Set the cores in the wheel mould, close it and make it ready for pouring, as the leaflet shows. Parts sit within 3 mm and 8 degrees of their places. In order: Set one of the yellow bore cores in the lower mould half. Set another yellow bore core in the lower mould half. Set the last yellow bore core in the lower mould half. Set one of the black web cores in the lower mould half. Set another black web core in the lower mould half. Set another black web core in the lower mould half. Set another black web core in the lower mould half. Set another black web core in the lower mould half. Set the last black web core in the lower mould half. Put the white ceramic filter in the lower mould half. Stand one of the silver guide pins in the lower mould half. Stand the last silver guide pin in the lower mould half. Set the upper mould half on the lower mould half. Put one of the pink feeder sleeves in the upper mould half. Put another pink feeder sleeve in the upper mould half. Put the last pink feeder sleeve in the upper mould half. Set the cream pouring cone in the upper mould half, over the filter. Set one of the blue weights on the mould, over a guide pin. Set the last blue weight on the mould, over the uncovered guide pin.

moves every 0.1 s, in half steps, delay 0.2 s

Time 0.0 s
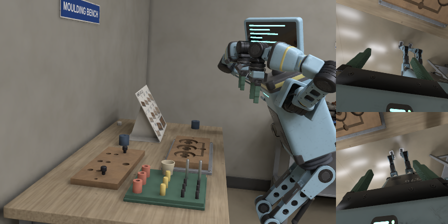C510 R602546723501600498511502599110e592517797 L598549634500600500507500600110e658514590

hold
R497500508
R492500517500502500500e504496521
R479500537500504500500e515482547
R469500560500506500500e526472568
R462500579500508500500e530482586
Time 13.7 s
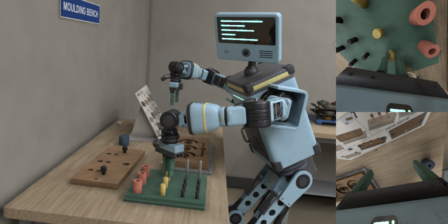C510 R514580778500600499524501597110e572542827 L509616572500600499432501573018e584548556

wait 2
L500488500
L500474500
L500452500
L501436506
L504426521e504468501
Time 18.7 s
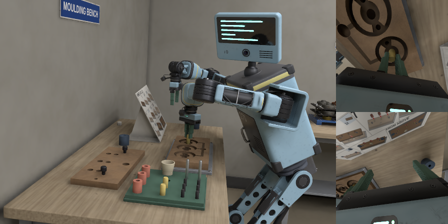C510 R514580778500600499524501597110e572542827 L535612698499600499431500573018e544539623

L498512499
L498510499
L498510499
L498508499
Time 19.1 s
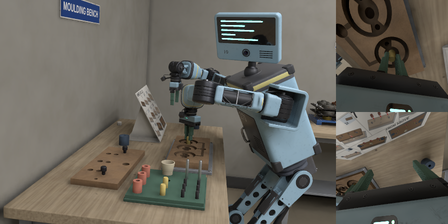C510 R514580779500600499524501597110e572542827 L535615698499600499431500573018e543541623

hold
hold
L500500500500500500500
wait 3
L500500500500500500514
L500500500500500500511
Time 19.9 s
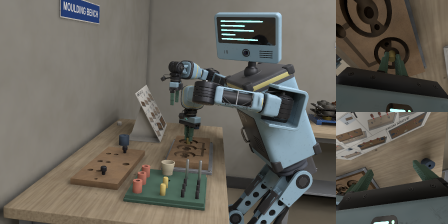C510 R514580778500600499524501597110e572542827 L535616698499600500431500573018e543542623

hold
L500500500
L500496500
L500488500
L501474498
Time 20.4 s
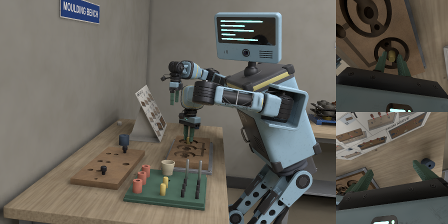C510 R514580778500600499524501597110e572542827 L535616698499600500431500573029e543542623

L499458494
L496448479500498500507
L492450448500496500500
L487460422500494500500
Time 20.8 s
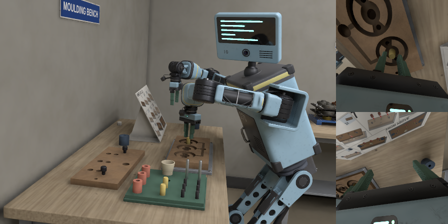C510 R514580778500600499524501597110e572542827 L535610697499600500431500573029e544539622

L483476404500494500500
L479488396500492500500e527490409
L480498394498492499500e532494409
L480500394498492499500e537500412
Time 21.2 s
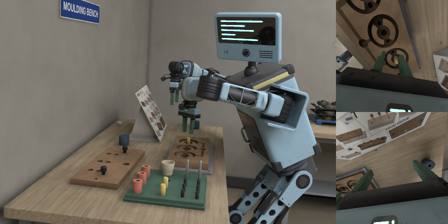C510 R514580778500600499524501597110e572542827 L532602682499600500429499570036e547534607

L482500393500492500500e541504413
L480500391500492500500e545506418
L482500393500494500500e547508425
L480500394498492499500e550508432
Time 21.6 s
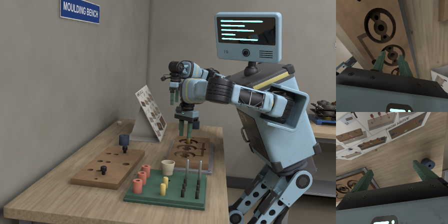C510 R514580779500600499524501597110e572542827 L527601659499600500425499566036e555534587

L480500394498492499500e550508438
L479500393500492500500e551510443
L479500393500492500500e550510448
L480500394500492500500e548510457
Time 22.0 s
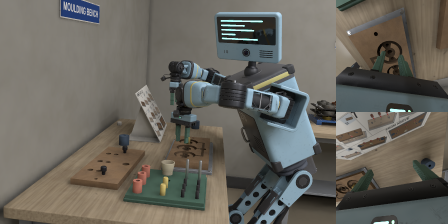C510 R514580778500600499524501597110e572542827 L523601636500600499421500561036e566536572

L480500394499494502500e545510461
L479500393497492500500e543510467
L479500393498492499500e536510472
L480500394500492500500e533508477
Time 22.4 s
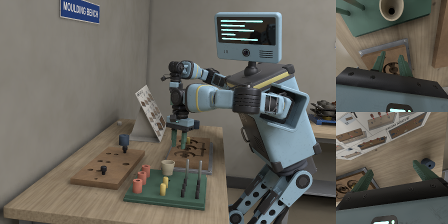C510 R514580778500600499524501597110e572542827 L518601613499600500418500557036e577538562

L480500394500492500500e529506482
L480500394500492500500
L480502394499492502500
L480504394499494502500
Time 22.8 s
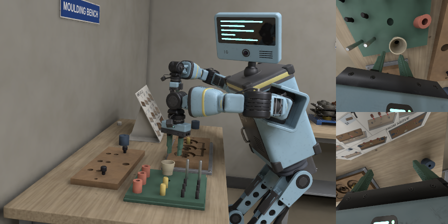C510 R514580778500600499524501597110e572542827 L514601589500600500414500552036e584540557

L479508396499494502500
L482514408498494499500
L487524432498494499500
L490528457
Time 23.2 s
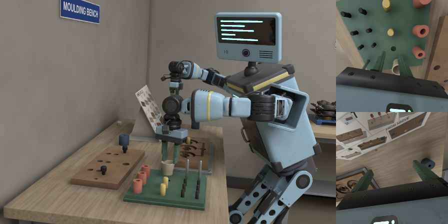C510 R514580778500600499524501597110e572542827 L510602566500600499412500547036e586543555

L495530481499498502500
L498524496
hold
L500502500
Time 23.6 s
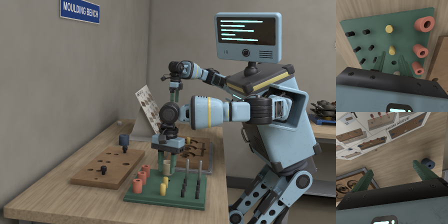C510 R514580778500600499524501597110e572542827 L507608556500600499411501545036e585545555

L500500500
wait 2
L499506502
L499514502e496498502
L497524500
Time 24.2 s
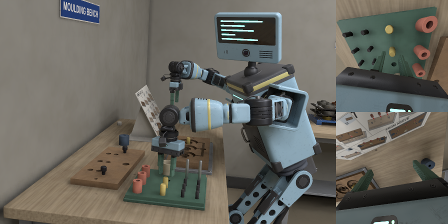C510 R514580778500600499524501597110e572542827 L508609556500600499410500545036e585546555

L498528499
L500526500
L500518500
L500510500
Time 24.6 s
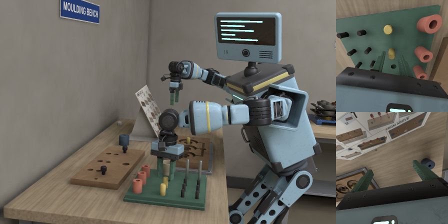C510 R514580778500600499524501597110e572542827 L507614556500600499410500545036e584547556

hold
hold
L500500500500500500464
hold
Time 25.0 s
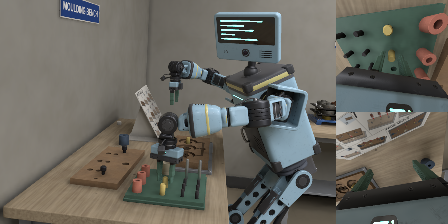C510 R514580778500600499524501597110e572542827 L507616556500600499410500545036e584548556

hold
hold
hold
hold
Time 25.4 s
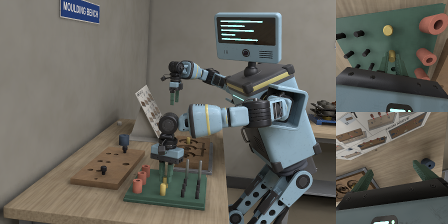C510 R514580778500600499524501597110e572542827 L507616556500600499410500545018e584548556

L500488500
L500474500
L502454504
L503440512
L506428535
L512428560
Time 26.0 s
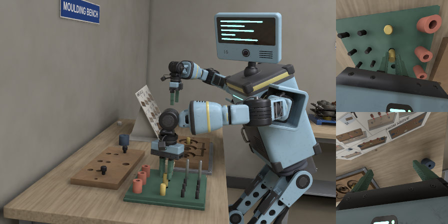C510 R514580778500600499524501597110e572542827 L507611556500600499410500545018e585546556

L518446582e506472499
L520466599e505478504
L522486605e495482506
L523498608e488490509
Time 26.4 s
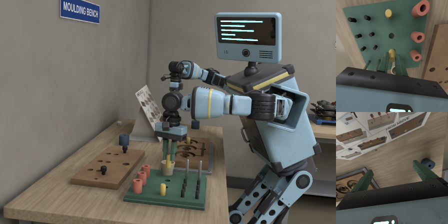C510 R514580778500600499524501597110e572542827 L510597568499600498410500544018e587540555

L521498607
L523500608500502500500
L523500608
L523502608
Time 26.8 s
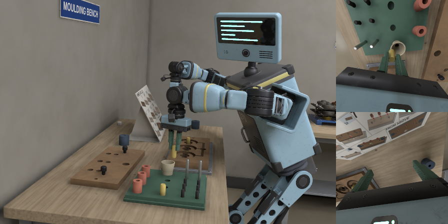C510 R514580778500600499524501597110e572542827 L515595591499600498410500544018e584538557

L521500607e461484531
L521500607e455482539
L522500605500500500500e452480546
L524502607
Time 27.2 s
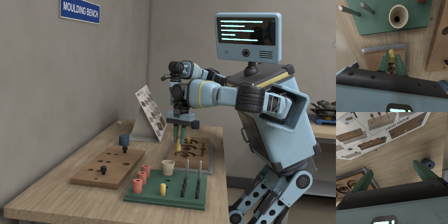C510 R514580778500600499524501597110e572542827 L520595614499600498411500545018e577535562

L522498605
L521498607500500500500
L521502607
L521506607e451488573
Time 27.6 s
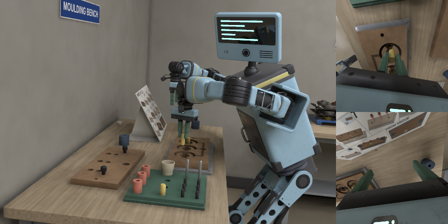C510 R514580778500600499524501597110e572542827 L525595637499600498411500545018e566532573

L522518603
L519532593
L512548567
L506556538
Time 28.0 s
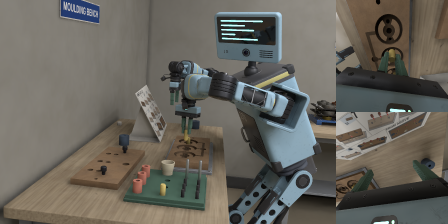C510 R514580778500600499524501597110e572542827 L529597660499600498411500545018e555530589

L503550515
L500534503
L500514500
hold
